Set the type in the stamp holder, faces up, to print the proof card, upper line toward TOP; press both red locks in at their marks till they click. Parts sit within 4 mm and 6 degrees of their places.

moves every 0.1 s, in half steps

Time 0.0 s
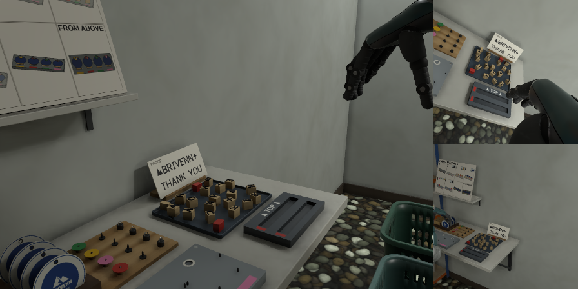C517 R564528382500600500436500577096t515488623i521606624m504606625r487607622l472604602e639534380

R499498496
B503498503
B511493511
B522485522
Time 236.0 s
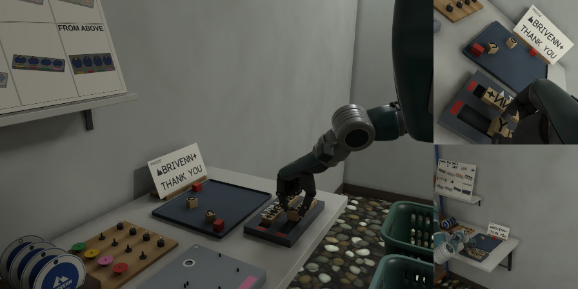C517 R541597426499600500418499557010t516529624i515563625m507545563r490543556l478542551e641532399

hold
R502500498500496502500
R502504498
R502508498
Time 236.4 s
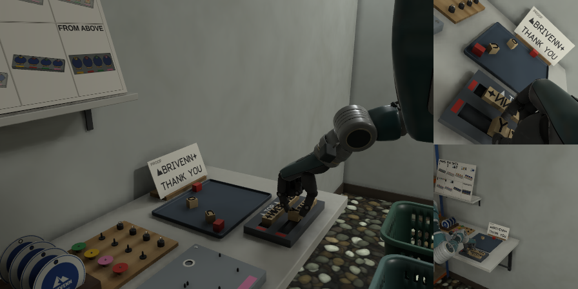C517 R541597426499600500417499555010t515529624i515563625m507545563r490543556l478542551e642531399

R498510498500498500500
R498508498
R500506500
R500508498
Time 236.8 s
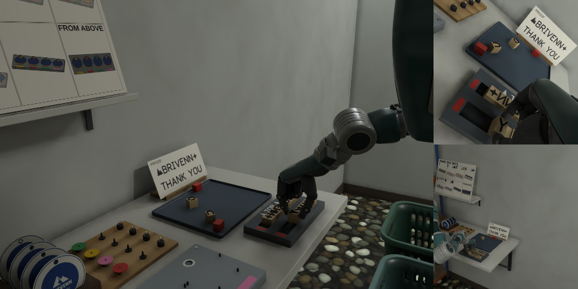C517 R541598426498600500416499554010t515529623i515563625m507545563r490543556l478542551e642531399

R498500498
R499498496
hold
hold
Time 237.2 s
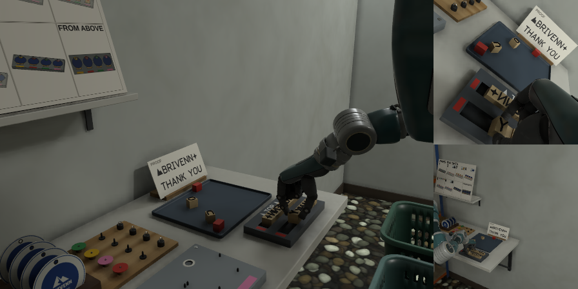C517 R541598426499600500416499554010t515529623i515563625m507545563r490543556l478542551e642532399

hold
hold
R498498498
R499496496502502502500
R501496496508504509500
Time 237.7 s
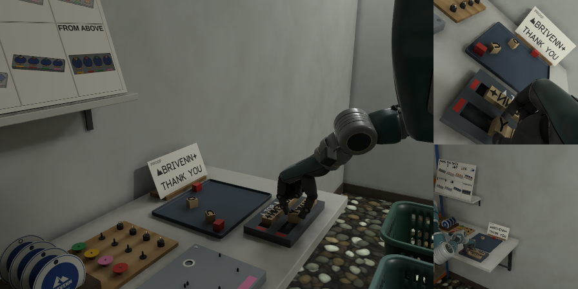C517 R541598425497600501417497555010t515529623i515563625m507545563r490543556l478542551e642532398

R504498497511506516500
R504500497508504513500
R502500498
hold
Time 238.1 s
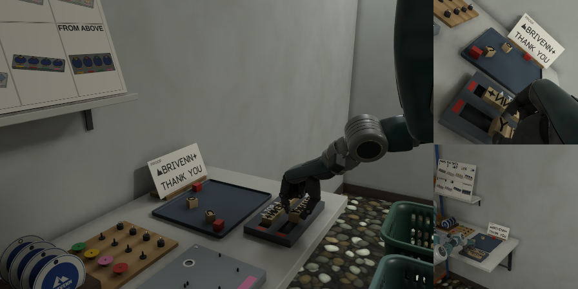C517 R541598425490599506419489557010t515529623i515563625m507545563r490543556l478542551e644534389

hold
hold
R498500500502498500500
R496500503
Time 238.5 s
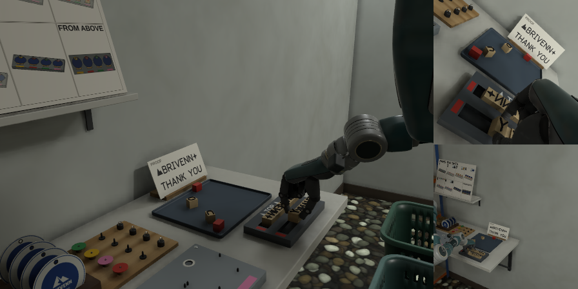C517 R541598426490599506418488556010t515529623i515563625m507545563r490543556l478542551e644534390

R498502500
R498504498
R500506498
R498506498
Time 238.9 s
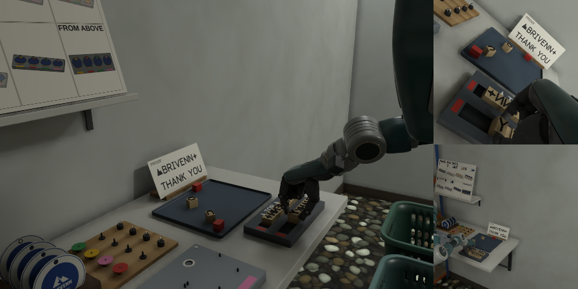C517 R541599426490599507418488556010t515529623i515563625m507545563r490543556l478542551e644534390

hold
hold
R500500498
R502500500
R502500502
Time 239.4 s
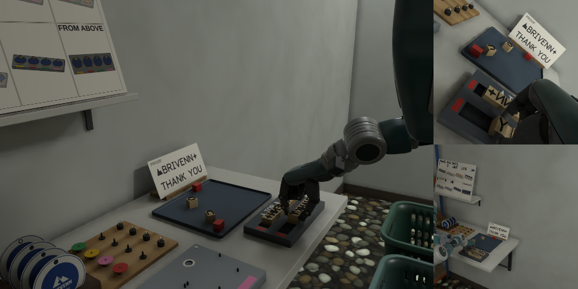C517 R541599426490599506418488556010t515529623i515563625m507545563r490543556l478542551e644534390

hold
R500500500
R500500500
hold
hold
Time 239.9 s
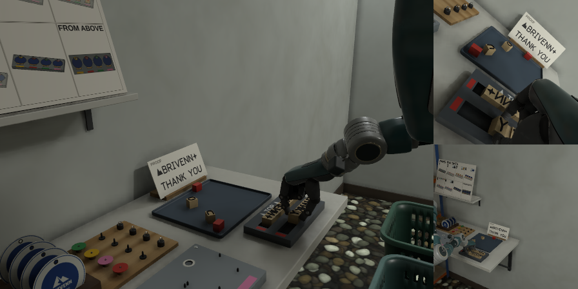C517 R542599426490599506418488556010t515529623i515563625m507545563r490543556l478542551e644534390

Rt499506499i501493498
Rt500502500i501498500
Rt500499500i500501500
Ri500501500
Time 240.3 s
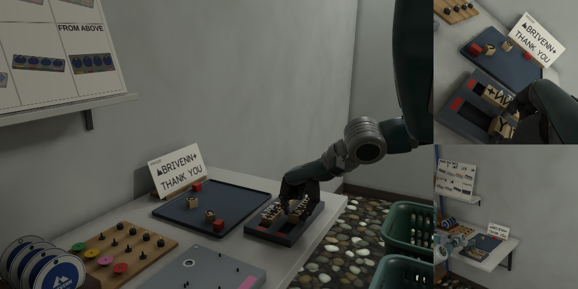C517 R542599427490599506418488556012t515528624i515565626m507545563r490543556l478542551e644534390

Rt500499500i500501500
hold
hold
hold
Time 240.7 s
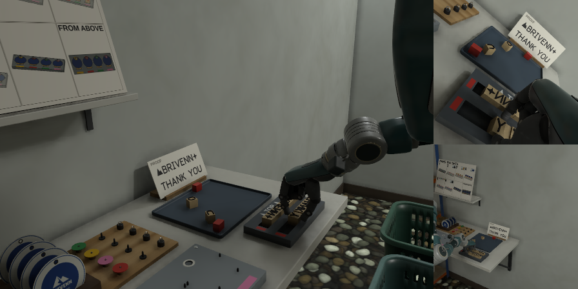C517 R542599427490599507418488556013t515527624i515565626m507545563r490543556l478542551e644534390

hold
R498488498t500501500
R498476498
R496472499500498500500t499500500i500502500m500499504r500498503l501498502
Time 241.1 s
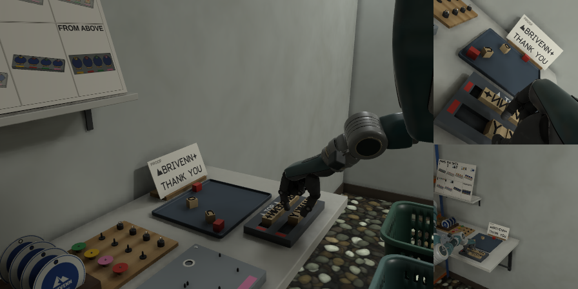C517 R542596427490599507418488556012t515528624i515566626m507545563r490543556l478542551e645533390

R490476500500494500500t500499500m500500506r500499503l500499503
R469486511500484498500m499500506r500498506l501498506
R447494523500472498500t500498501i499501500m499500504r500500504l500499504
R438498529499468496500r500500502
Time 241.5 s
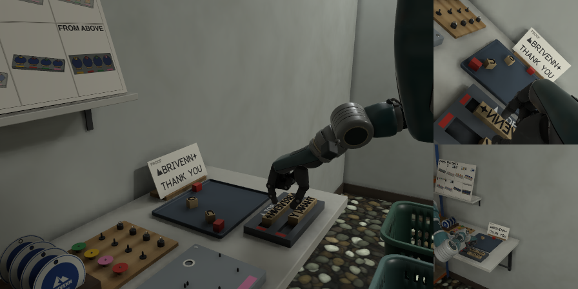C517 R536593429490599505412489546015t515526624i515568626m506544570r490541562l479540556e641529403

R438498527497468496500t500498500i500501500m500500502r500500502l500500502
R439496523497466496500m500500502
R439496523500466498500i500501500m500500502r500500502
R439498525500468498500m500500502r500500502l500500501
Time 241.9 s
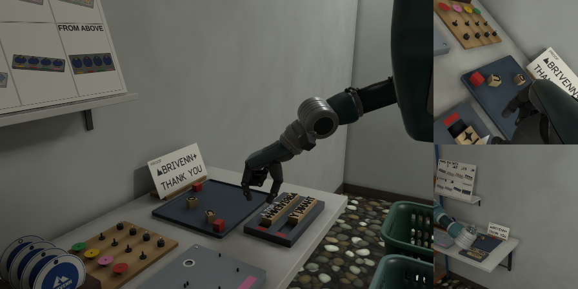C517 R521593435492600502402492519017t515524624i515570626m506544572r490541564l478540558e627519428

R441500524499468496500t500499500m500500502e431478559
R441500524499468496500r500499501e439508535
R439500523500468498500r500499501l501500501e443528522
R439498523500468498500e444538514
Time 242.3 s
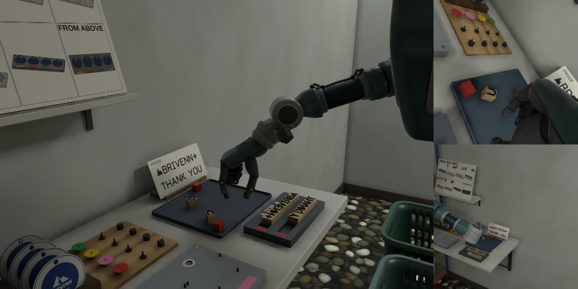C517 R508594442496600500400496496018t515524624i515570626m506543574r490540566l479539559e613519437

R441496522500466498500e441546508
R443496520502466498500
R442496518502466498500
R440496518502466498500
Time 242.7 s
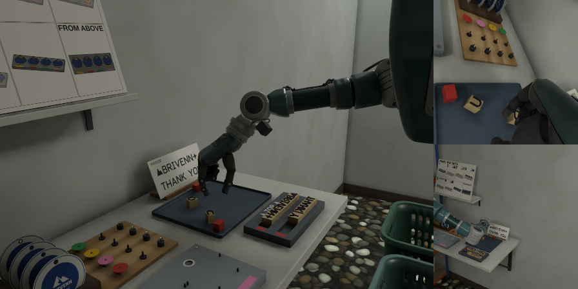C517 R495593447498600499404498471018t515524624i515570626m506543574r490540566l479539560e599529438

R441498520502466498500
R441498522502468498500
R445500520502470498500
R460508513502478500500
